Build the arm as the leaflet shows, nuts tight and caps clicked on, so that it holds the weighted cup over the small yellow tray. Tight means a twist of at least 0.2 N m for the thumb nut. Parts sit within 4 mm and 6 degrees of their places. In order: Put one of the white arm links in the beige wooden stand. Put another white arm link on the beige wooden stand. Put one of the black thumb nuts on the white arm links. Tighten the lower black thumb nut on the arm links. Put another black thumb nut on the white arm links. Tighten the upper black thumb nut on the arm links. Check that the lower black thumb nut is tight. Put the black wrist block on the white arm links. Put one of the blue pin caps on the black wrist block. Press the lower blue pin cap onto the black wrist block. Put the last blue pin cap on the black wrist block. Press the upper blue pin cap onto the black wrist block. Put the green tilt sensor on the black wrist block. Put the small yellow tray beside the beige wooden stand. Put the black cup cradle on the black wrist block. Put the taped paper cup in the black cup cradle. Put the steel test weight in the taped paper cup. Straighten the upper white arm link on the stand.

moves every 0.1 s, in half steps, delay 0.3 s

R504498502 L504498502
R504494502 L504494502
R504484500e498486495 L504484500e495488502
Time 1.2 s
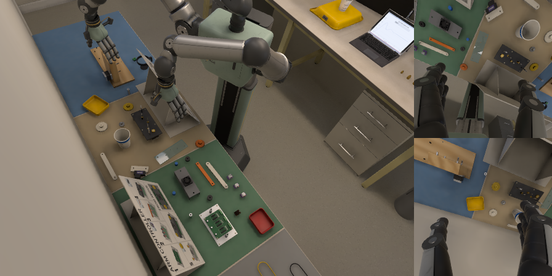C558 R398736509501600500585500447126t500425645i523574647m500574647r477574647e442657570 L478742438500600500415500553126t500576645i523426647m500426647r477426647e555661438

R504468500e497470496 L504470500e496472500
R504456500e497458496 L504458500e496460500
R504448502e501454494 L504450502e495456504
R504444502e502454492 L504446502e496456507
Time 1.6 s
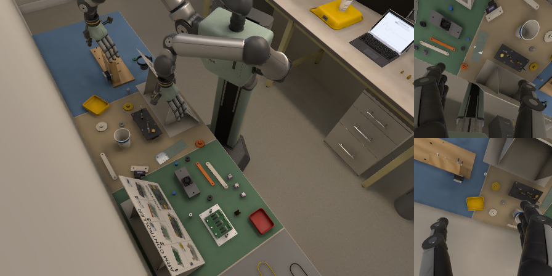C558 R398734509501600500585500447126t500425645i523574647m500574647r477574647e442656570 L478740438500600500415500552126t500576645i523426647m500426647r477426647e555660439

R504452502e499458493 L504452502e495460504
R503456499e498458495 L504456502e495460502
R503460499e496460495 L503460499e496460500
R504458500e497460496 L503458499e496460500
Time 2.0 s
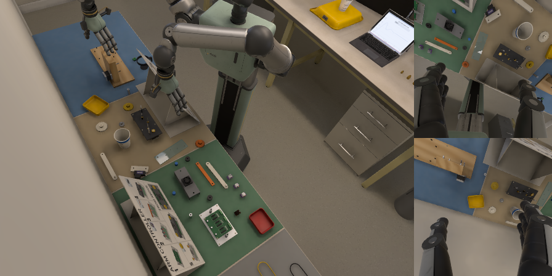C558 R398723509501600500585500447126t500425645i523574647m500574647r477574647e442647570 L478729438500600499415500552126t500576645i523426647m500426647r477426647e555650439

R504454502e498458495 L504456502e496458503
R504454502e498458495 L505456503e496460503
R505458503e497460496 L506460501e496462500
R504458500e497460496 L504460500e496462500
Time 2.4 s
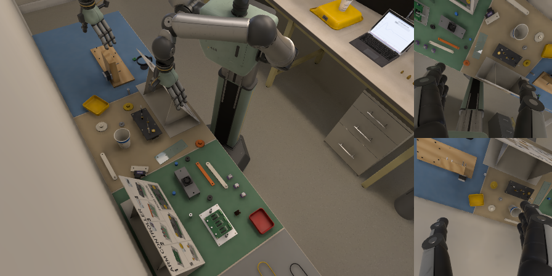C558 R398714508501600500585500447126t500425645i523574647m500574647r477574647e442637570 L478720438500600500415500552126t500576645i523426647m500426647r477426647e555641439

R503464499e495462497 L504464502e495464497
R503474499e492470498 L504474502e494470494
R504488502
L503496499
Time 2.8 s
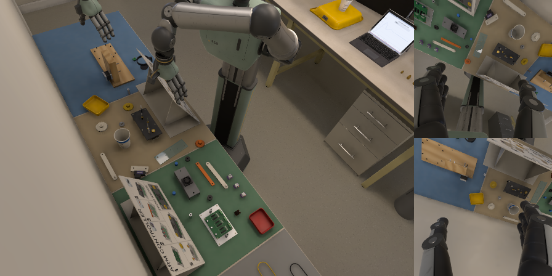C558 R398706509501600500585500447126t500425645i523574647m500574647r477574647e442628570 L478713438500600500415500553126t500576645i523426647m500426647r477426647e555632439

hold
hold
hold
L519498476500494500500e513492500
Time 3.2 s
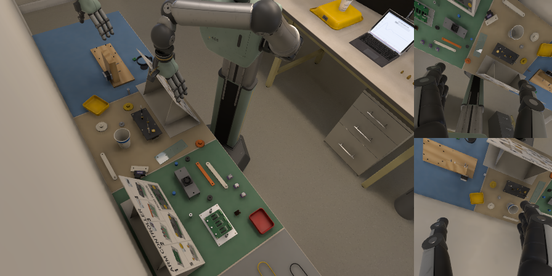C558 R398703509501600500585499447126t500425645i523574647m500574647r477574647e441625570 L478709438500600500415500553126t500576645i523426647m500426647r477426647e555628438

L536498449500486500500e528488490
L552498423500480500500e538496475
L560498407500476500500e543504466
L567500399500472500500e545508465
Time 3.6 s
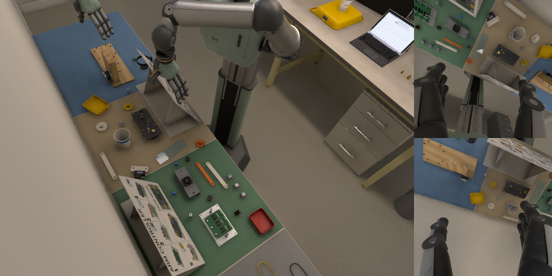C558 R397703509501600500585499447126t500425645i523574647m500574647r477574647e442624570 L480709434500600499413500550126t500576645i523426647m500426647r477426647e556627438

L567500404500472500500e544508469
L572498407500474500500e546506472
L577496414498474499500
L583498420498472499500
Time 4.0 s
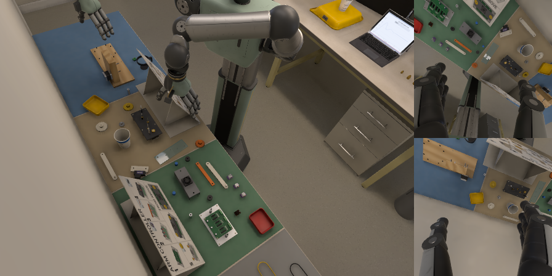C558 R398703508501600500585500447126t500425645i523574647m500574647r477574647e442624570 L493710414500600500405500533126t500576645i523426647m500426647r477426647e566627432

L587498421500472500500
L590498423500474500500
L593498427498474499500
L597500431498474499500
